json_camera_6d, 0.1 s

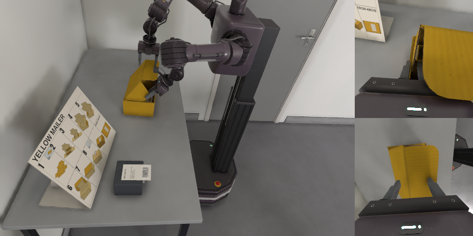R -164 -296 1265, -16 75 64, 99 11 11, 73. L -159 -121 1229, -76 50 41, -4 -67 74, 18. Base. Camera 855, 11 -76 -64
{"right": {"position": [-0.164, -0.296, 1.265], "rotation": [-0.012, -0.646, 0.763, 0.988, 0.112, 0.111], "gripper": 0.073}, "left": {"position": [-0.159, -0.121, 1.229], "rotation": [-0.649, -0.548, -0.527, -0.040, -0.667, 0.744], "gripper": 0.018}, "base": [0.000, 0.000, 0.000]}

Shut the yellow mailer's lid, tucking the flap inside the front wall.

{"right": {"position": [-0.163, -0.295, 1.266], "rotation": [-0.012, -0.646, 0.763, 0.987, 0.112, 0.111], "gripper": 0.073}, "left": {"position": [-0.157, -0.121, 1.229], "rotation": [-0.651, -0.547, -0.527, -0.042, -0.667, 0.744], "gripper": 0.018}, "base": [0.000, 0.000, 0.000]}
